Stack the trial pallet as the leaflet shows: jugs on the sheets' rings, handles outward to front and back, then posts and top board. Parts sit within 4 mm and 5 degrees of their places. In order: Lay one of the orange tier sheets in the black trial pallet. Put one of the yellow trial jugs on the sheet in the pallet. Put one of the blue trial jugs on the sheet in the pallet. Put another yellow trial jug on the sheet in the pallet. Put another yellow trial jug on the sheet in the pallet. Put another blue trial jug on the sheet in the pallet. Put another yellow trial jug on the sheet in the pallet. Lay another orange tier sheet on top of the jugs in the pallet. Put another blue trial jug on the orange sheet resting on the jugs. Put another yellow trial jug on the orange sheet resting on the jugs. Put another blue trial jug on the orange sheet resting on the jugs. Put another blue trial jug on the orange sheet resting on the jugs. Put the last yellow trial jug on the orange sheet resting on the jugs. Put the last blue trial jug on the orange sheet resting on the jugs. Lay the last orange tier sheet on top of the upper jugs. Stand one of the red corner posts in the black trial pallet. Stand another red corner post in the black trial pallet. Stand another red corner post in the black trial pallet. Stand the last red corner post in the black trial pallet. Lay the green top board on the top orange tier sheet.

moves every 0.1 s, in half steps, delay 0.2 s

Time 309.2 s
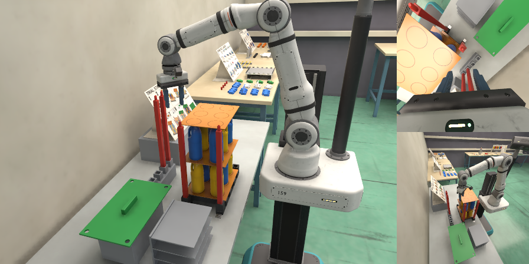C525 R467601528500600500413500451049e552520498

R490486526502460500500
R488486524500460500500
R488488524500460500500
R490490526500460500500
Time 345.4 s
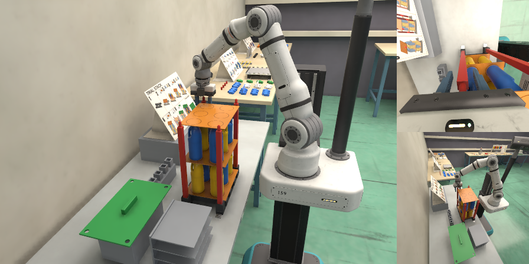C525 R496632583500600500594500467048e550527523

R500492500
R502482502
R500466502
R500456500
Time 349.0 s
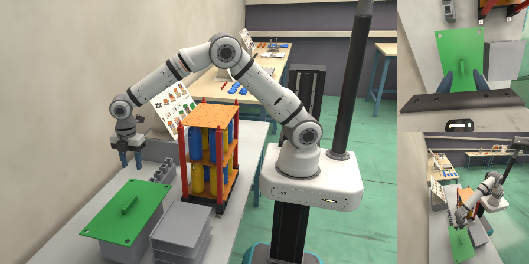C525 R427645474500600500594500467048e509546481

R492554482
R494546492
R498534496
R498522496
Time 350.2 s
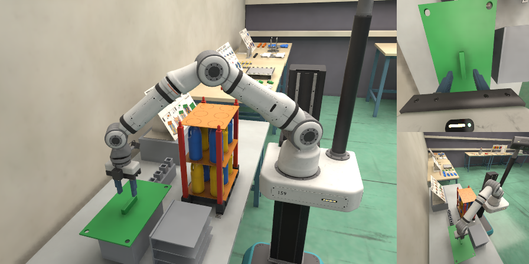C525 R423663467500600500594500467048e502555478

R500542502
R500546502
R502544502
R502536500
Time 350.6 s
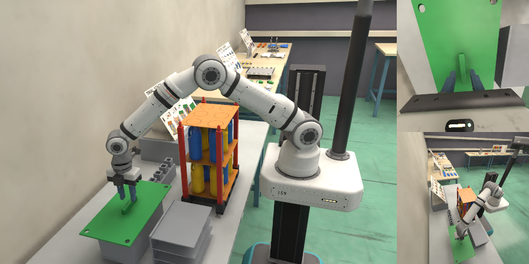C525 R423670467500600500594500467034e500558478

R502524500
R502514500
R500506500
R500502500
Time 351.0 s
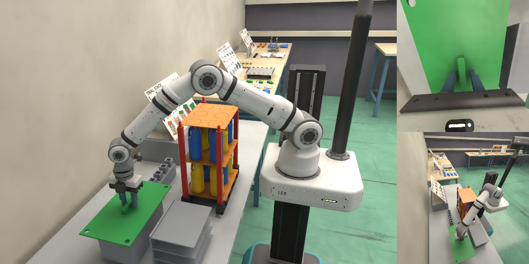C525 R423676468500600500594500467034e498561477

hold
R502500500500500500466
hold
R500498500
hold
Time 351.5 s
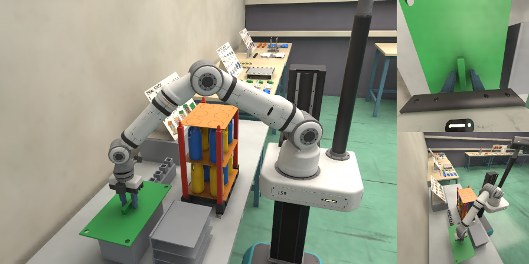C525 R424677468500600500594500467034e497562477

hold
hold
hold
hold
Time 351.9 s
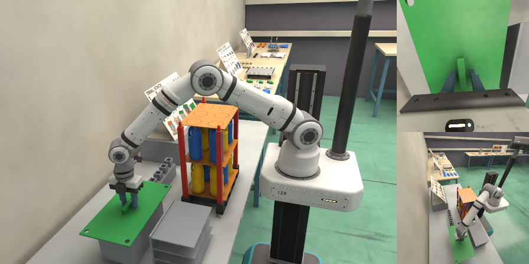C525 R424677468500600500594500467034e497562477

hold
hold
hold
hold
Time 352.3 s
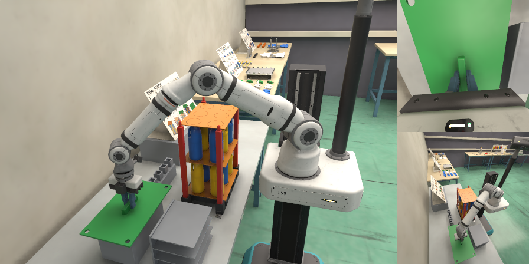C525 R424677468500600500594500467016e497562477

R500496500
R500490500
R500480500
R500472500
R500464500
R500456500
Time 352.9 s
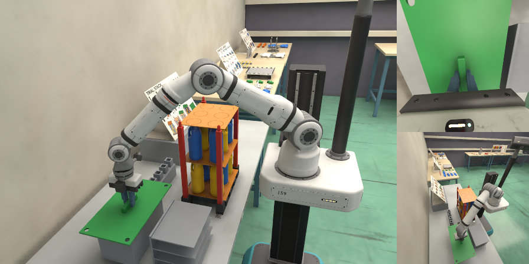C525 R424674468500600500594500467016e499560478

R502446500
R506440500
R510432500
R512426498
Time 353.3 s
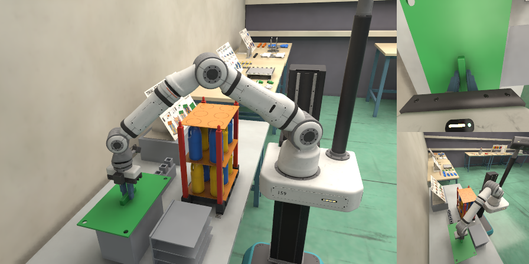C525 R424665467500600500594500467016e501556478

R512424496
R512426496
R512428496
R514428496
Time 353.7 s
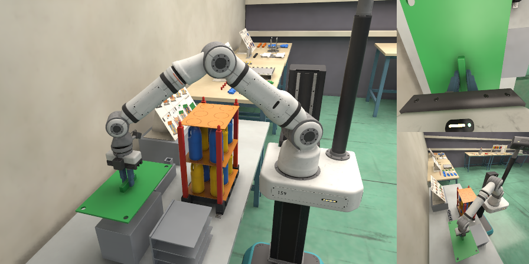C525 R426650467499600500594500467016e507549478

R514428496
R516428498
R516428500
R518428502
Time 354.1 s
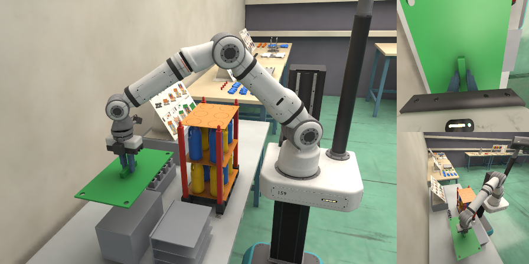C525 R429634466500600500594500467016e516540479

R520428504
R522426504
R522426506
R522430508
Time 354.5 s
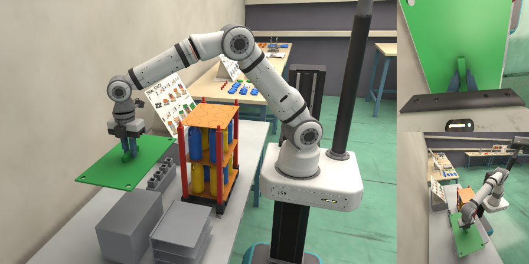C525 R433621467500600500594500467016e521536480

R526442518
R530456528
R540474540
R548486550
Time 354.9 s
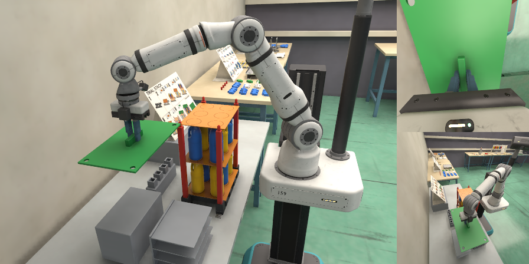C525 R438608469500600500594500467016e528531481

R550492556
R550494556
R550496556
R550494556
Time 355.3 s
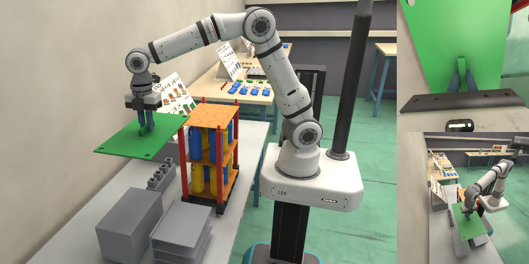C525 R447605480499600500594500467016e537525485

R550494556
R550496556
R548496556500500498500
R548494556
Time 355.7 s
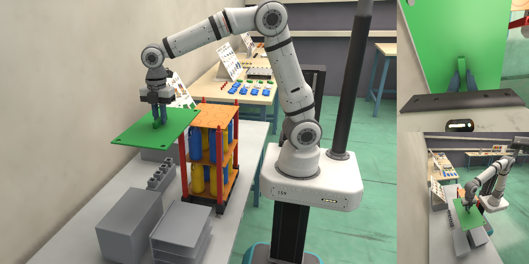C525 R458604491499600500594500467016e547521489

R548494556
R548498556
R550500556
R550500556
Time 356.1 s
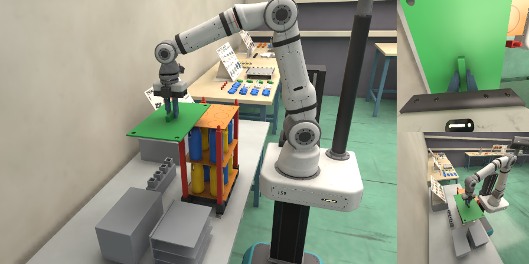C525 R469604504500600499594500467016e557518492

R550500554
R548498554
R548498554
R548500556
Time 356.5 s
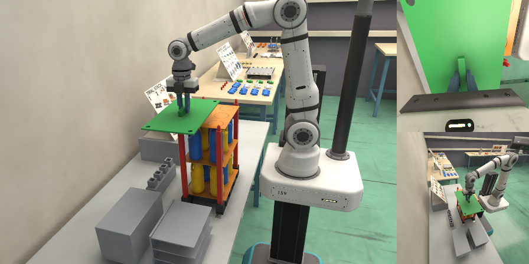C525 R478604514500600499594500467016e563517493

R548502556
R548502556
R548500556
R548498554
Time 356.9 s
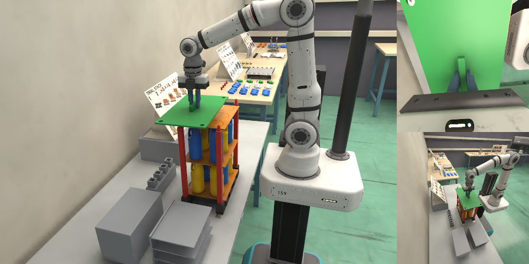C525 R488605526500600499594500467016e569516493

R546500550
R540504542
R530510534
R522514524
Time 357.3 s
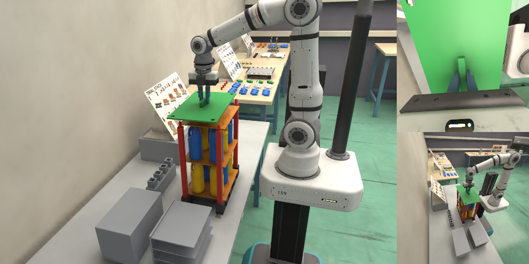C525 R498605537500600499594500467016e573516493

R514518516
R508518510
R504516504
R504510502
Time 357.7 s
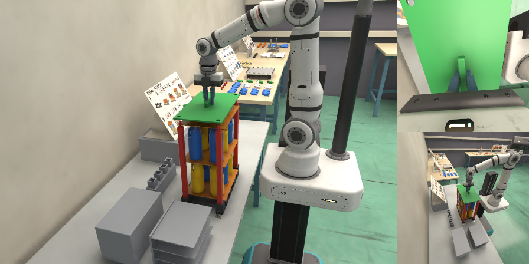C525 R502608542500600499594500467016e574516493

hold
hold
hold
R500500498
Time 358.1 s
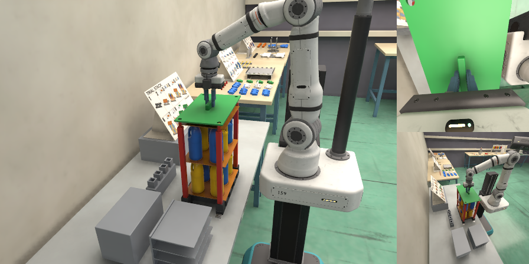C525 R502610542500600500594500467016e573516494

R500504498
R500506498
R500508498
R500510500
R500512500
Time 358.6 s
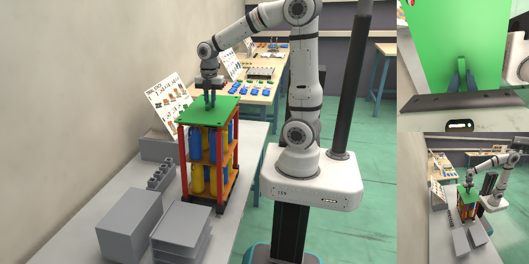C525 R502612542500600500594500467016e573516494

R500512500
R500510500
R500506500
R500504500
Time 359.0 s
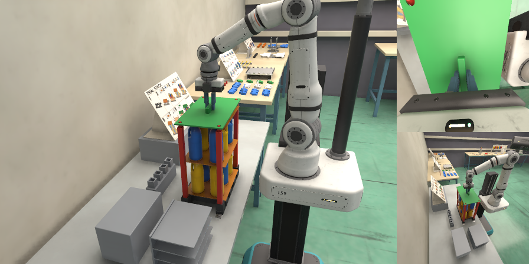C525 R502614542500600500594500467016e572516495

hold
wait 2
R500500498
R500502498
R500504500
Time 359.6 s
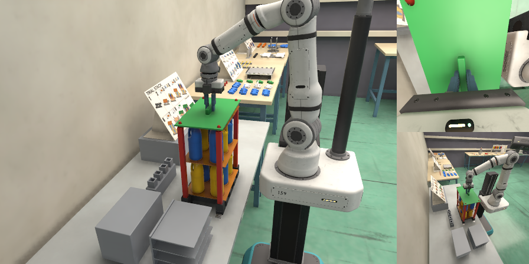C525 R502615542500600500594500467016e572516495

R500506502
R500508500
R500508500
R500506500
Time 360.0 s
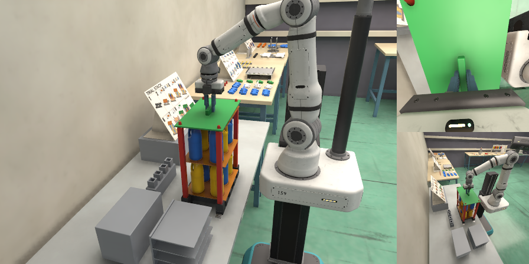C525 R502616542500600500594500467016e571516495

R502506500
R500508498
hold
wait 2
R500504498
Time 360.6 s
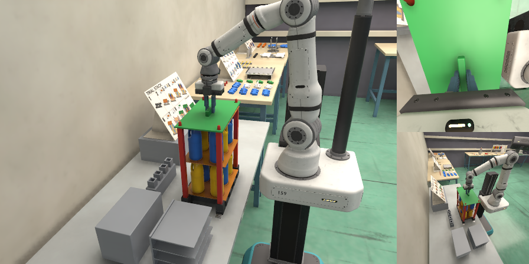C525 R502617542500600500594500467016e571516495

R500502498500500500533
hold
hold
hold
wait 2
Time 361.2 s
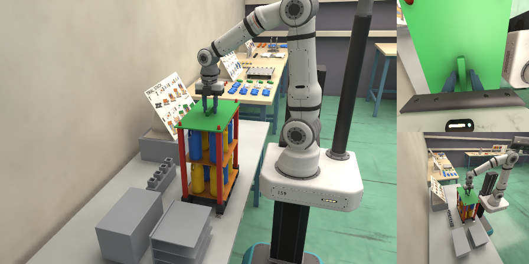C525 R502617541500600500594500467037e571516495

R500498500
R500492500
R500484500
R500472500
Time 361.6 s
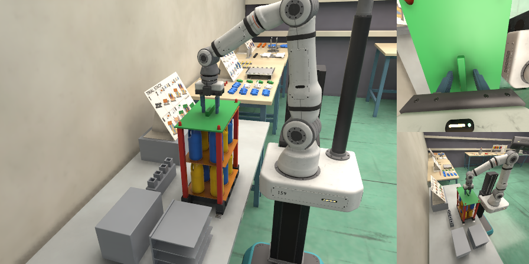C525 R502617542500600500594500467049e571516495

R502462500
R500448496
R498440488
R494442468
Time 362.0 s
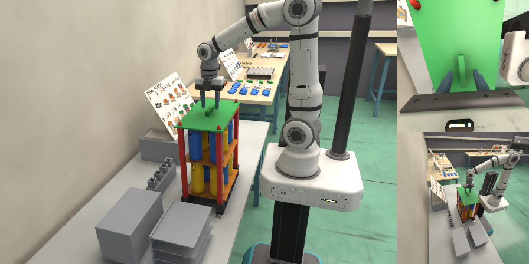C525 R502611542500600500594500467049e573516494

R488450448
R486458430
R486462420
R486466416
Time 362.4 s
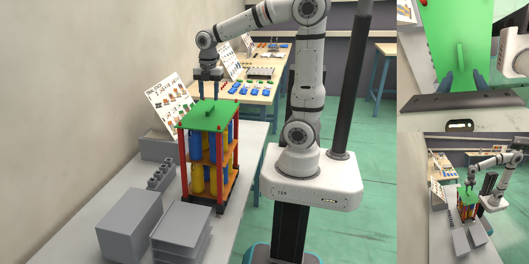C525 R501599534500600500594500467049e578515490

R486468416
R484476416
R484484412
R482490410
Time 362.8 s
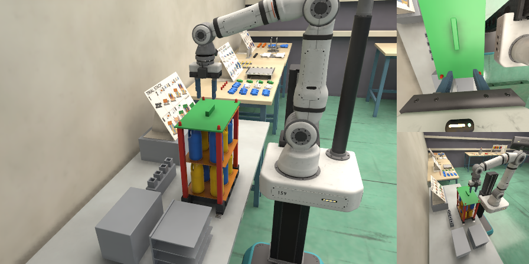C525 R498592517500600500594500467049e584515487

R480494410
R480496412
R480498412
R480498410
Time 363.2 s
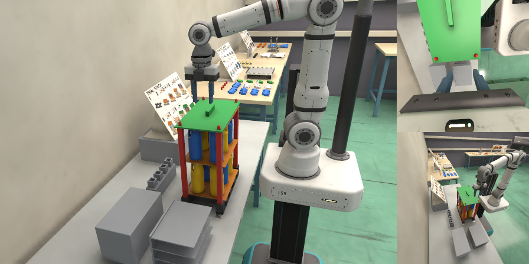C525 R494590496500600501594500467049e586515488

R480498410
R482496418
R486498430
R488496444
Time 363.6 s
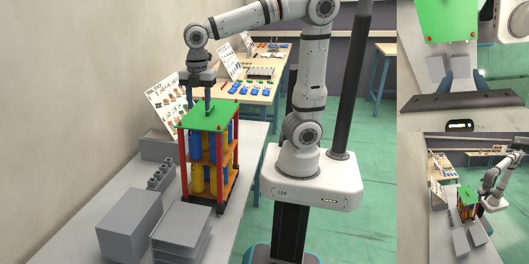C525 R490589480500600501594500467049e583515489

R492496456
R494498470
R496498480
hold
